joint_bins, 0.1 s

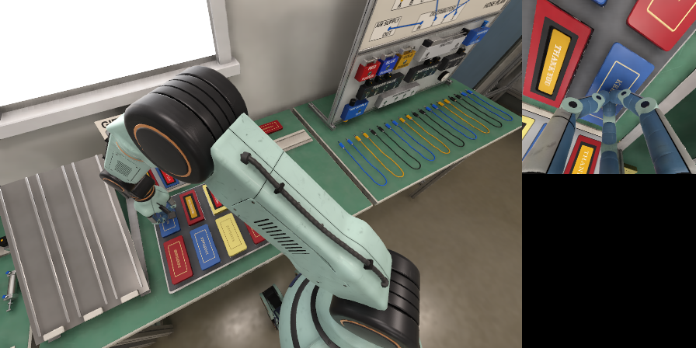R joints -36 41 91 -7 40 -47, 431 325 863, 2 1 -100, 4 100 1, 0, tips 0 -7 147, 7 4 147, -6 4 147. Torso joints 278. Base. Head -28 56. Camera 32 174 1516, 50 -26 -83, -47 -88 0

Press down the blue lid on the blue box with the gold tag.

128 125 130 128 129 128 0 128 132 126 124 126 125 132 125 125 128 128 128 128 128 128
